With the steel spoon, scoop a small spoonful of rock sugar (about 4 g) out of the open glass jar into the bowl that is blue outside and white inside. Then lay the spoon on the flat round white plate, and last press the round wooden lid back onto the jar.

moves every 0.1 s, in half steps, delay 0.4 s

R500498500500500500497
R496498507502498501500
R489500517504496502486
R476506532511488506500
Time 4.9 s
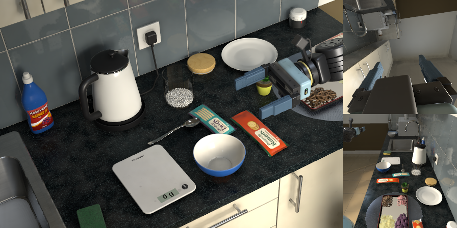C542 R526708489410507457543506410094e669666461

R465514547520476509489
R456526560529466513500
R453534566536456517500
R453544566541448520492
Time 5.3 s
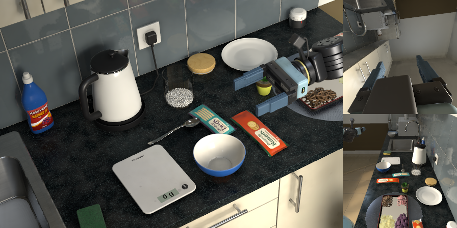C542 R524709493412507454547511412080e663665465

R456550565545444522500
R459554562547442523492
R461558563549442522500
R463560560549442522493
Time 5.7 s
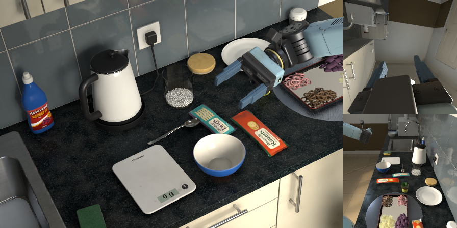C542 R514717506428513431567537436064e634664481

R466562559548442524500
R468564560547442523493
R467564562548442521500
R466566563549444522492
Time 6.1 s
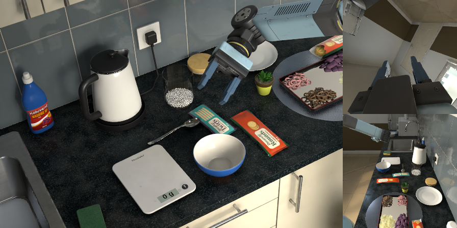C542 R506729519458532415576564487049e606672498

R466568563548444524500
R466568563548442524492
R466568563549442522500
R464568562549444522500
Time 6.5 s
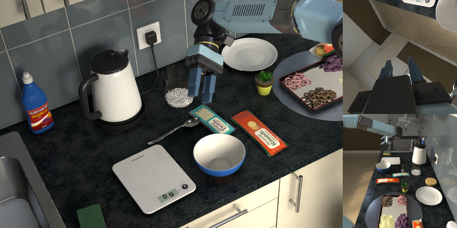C542 R498744532488557419558570541033e587684509

R463570564550444525500
R462572566550442525500
R462572566551442523500
R460572565549446522503
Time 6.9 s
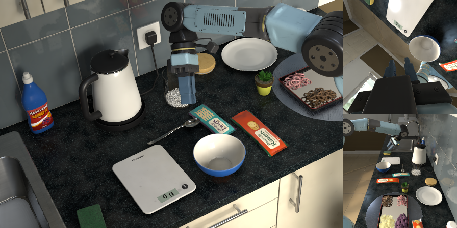C542 R491759546506582442521555581025e574693513

R460570560545452522500
R463564555536460517500
R470554543526470514497
R480538528518482510500
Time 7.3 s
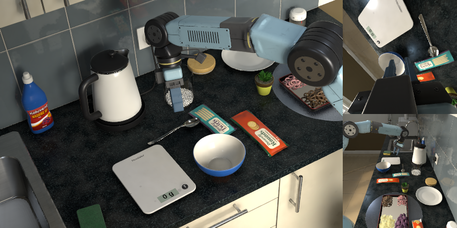C542 R483776560508597478476523594025e568698511

R490522515509492505500
R494512506
hold
hold
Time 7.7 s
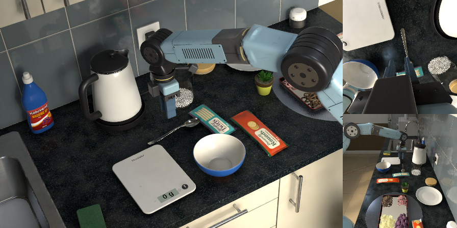C542 R476788570501600499453502588023e565700511

hold
R500496500
hold
R496504498
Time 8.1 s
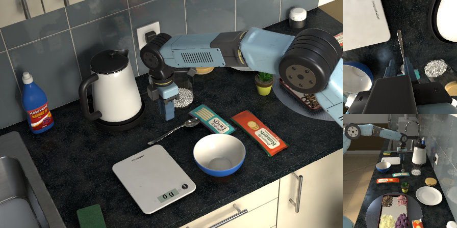C542 R475790571501600500452500588023e564701511

R492512498
R484526496
R478538495501502503500
R473550492
R469554490
R469554490
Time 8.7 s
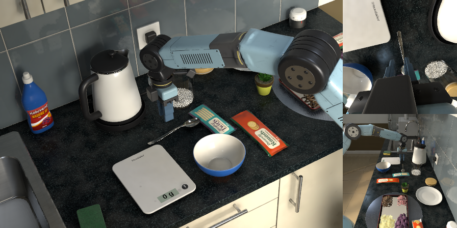C542 R474792570501600500452500588023e562703512

R474550493
R482540495500502500500
R488530496
R496520500
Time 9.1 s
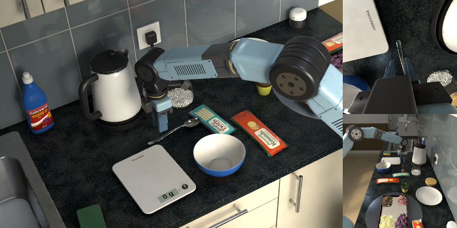C542 R468803568500600500453500588023e556710512

R499512502
R500504500
R501502498
R500502500500500500477
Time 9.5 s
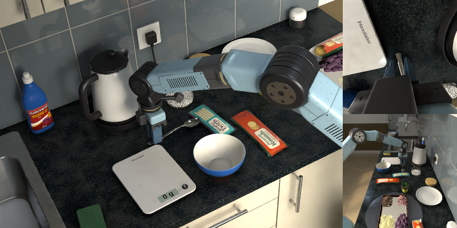C542 R464812567500600500454500589023e553714513

hold
hold
R502502501
hold
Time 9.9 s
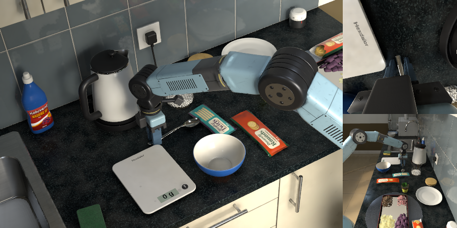C542 R464813567500600500454500589023e552715513

hold
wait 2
R502502501498500504500
R502500501496500507500
R500500500495500513500
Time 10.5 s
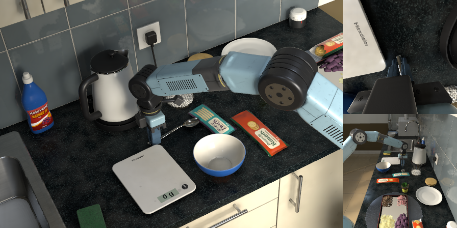C542 R464813567500600500454500589012e552715513

R500498500493500517500
R500498500490500519500
R500498500490500519500
R500498500492500514500
R500498500495498509500
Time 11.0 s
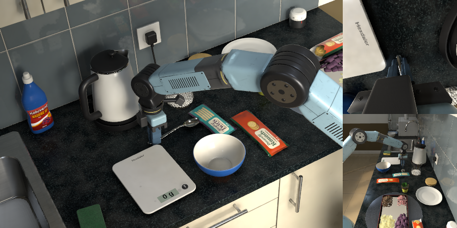C542 R464813567493600498454499589012e556712515

R500498500497500505500
hold
hold
hold
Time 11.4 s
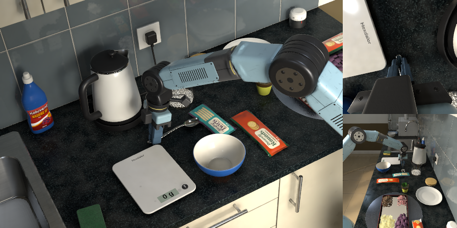C542 R464813567483598492454500589012e560709519

R500494500498500504500
R500486500495500509500
R504470502491500516500
R505454503488500523500
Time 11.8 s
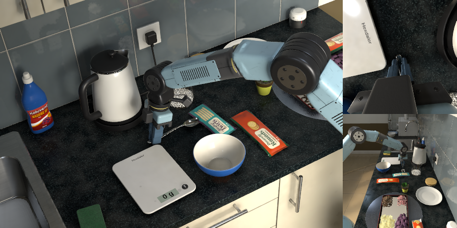C542 R464813567481598491454499589012e561709519

R511438506484500530500
R515428506480500537500
R522420510478498540500
R527416513477498542500
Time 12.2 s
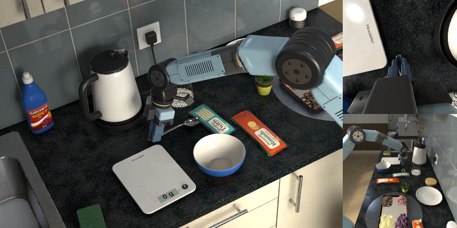C542 R464808567471595486454500589012e567705523

R535414515477500542500
R542418516477500542500
R543424517480500537500
R541432517484498530500
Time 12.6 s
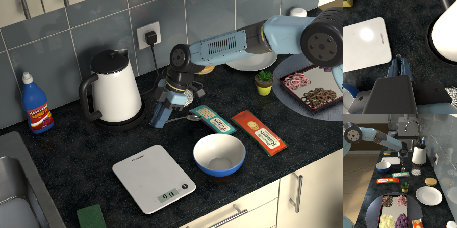C542 R468793569447580472454500589012e584697533

R535442512489498521500
R529454509492500514500
R520460504
R514464503
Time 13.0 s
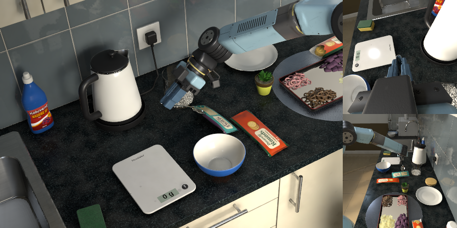C542 R476777572428559463454500589012e602692541

R509464500
R508466502
R505466503
R502468501
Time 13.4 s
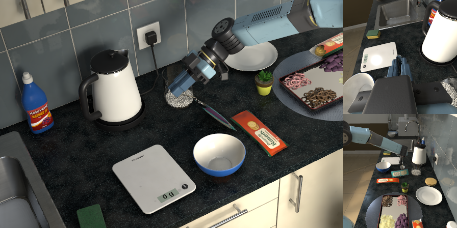C542 R481769574424553461454500589012e608690540

R500470500
R500476500
R502480501
R502486501
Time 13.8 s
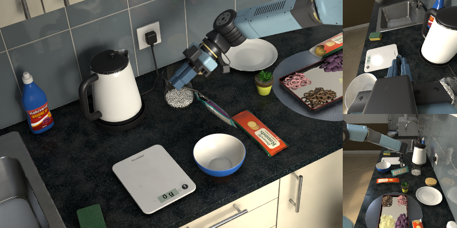C542 R482762574425553461454500589012e609687537

hold
R500494500
hold
hold
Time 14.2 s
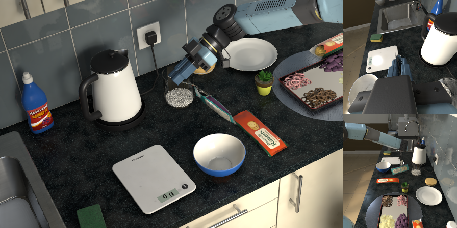C542 R482759574425553461454500589012e610686536

hold
hold
hold
R502494501
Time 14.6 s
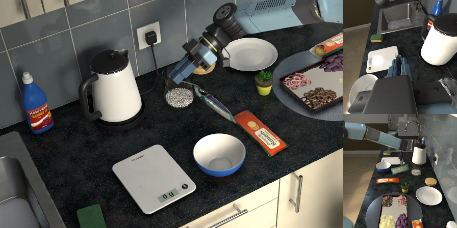C542 R482758574425553461454500589012e610686536

hold
hold
hold
hold
R502494501499500502500
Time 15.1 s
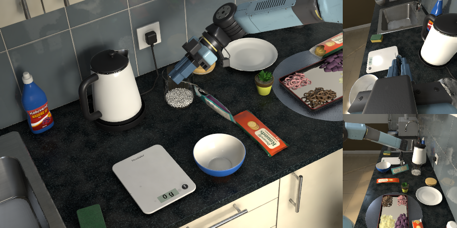C542 R482758574425553461454500589012e610686536

R505492503498500504500
R509490505496500507500
R512490507494500511500
R516488509493500512500
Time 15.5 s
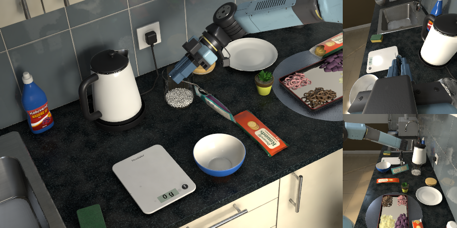C542 R482758574424553461454500589012e610686536

R519486508492498514500
R520486509491498516500
R519488510491500516500
R516488509492500514500
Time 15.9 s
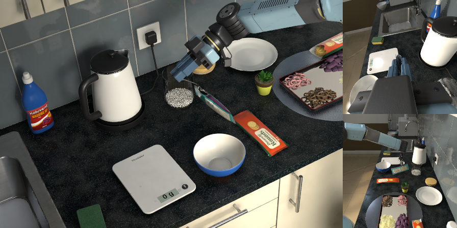C542 R484757575421547459454500589012e613687538

R516490509494500511500
R511492506496500507500
R507492504497500505500
hold
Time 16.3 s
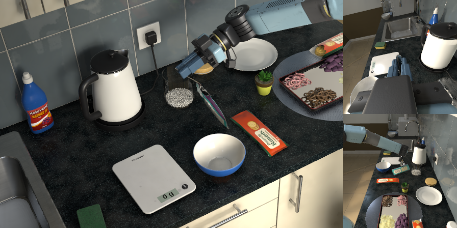C542 R488755577417535457454500589012e617688542

hold
hold
hold
hold
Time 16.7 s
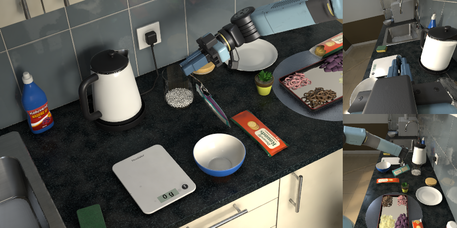C542 R490754578415530456453500589012e619688543

hold
hold
hold
hold
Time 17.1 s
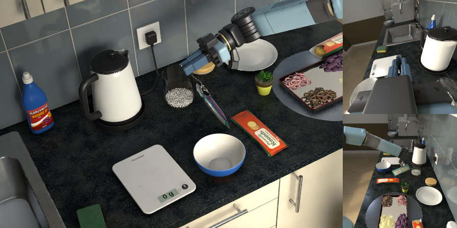C542 R490754578415530456453500589012e619688543

hold
hold
hold
hold
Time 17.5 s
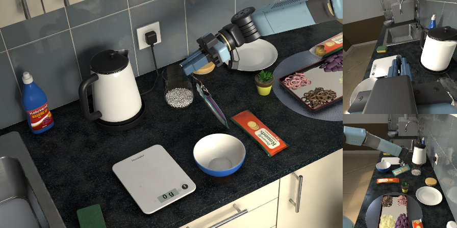C542 R490754578415530456453500589012e619688543

hold
hold
R509492505497500505500
R519488508495500509500
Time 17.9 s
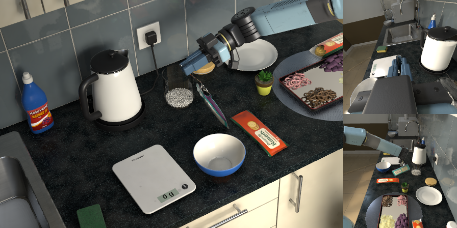C542 R490754578415530456453500589012e619688543

R527484513492500514500e529506518
R531480514490500518500
R539480521490500519500
R536480517490500519500
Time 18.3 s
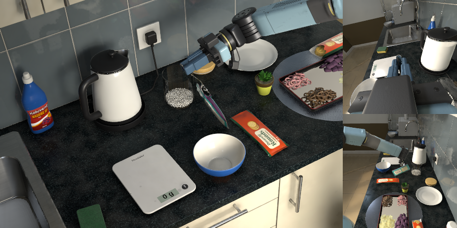C542 R492753579414526455454500589012e620688544

R531482514491500516500
R517482507493500512500
R482466490
R455448478
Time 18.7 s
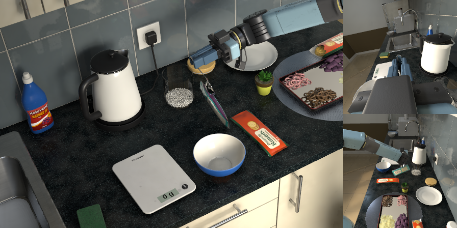C542 R499749582412511454454500589012e627690548

R462458477
hold
hold
hold
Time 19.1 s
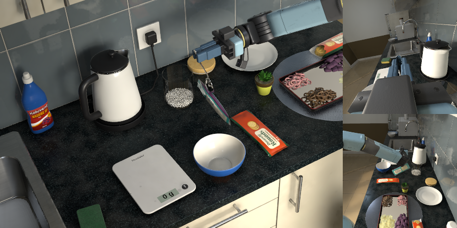C542 R496743581412505454454501589012e627690548

hold
R500496500
hold
hold
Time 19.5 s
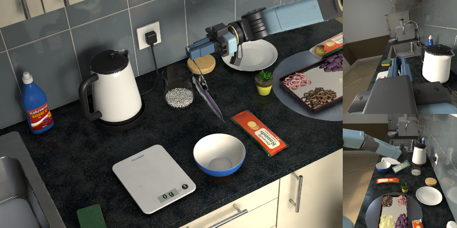C542 R494741580411505454454500589012e626689547

hold
hold
hold
hold
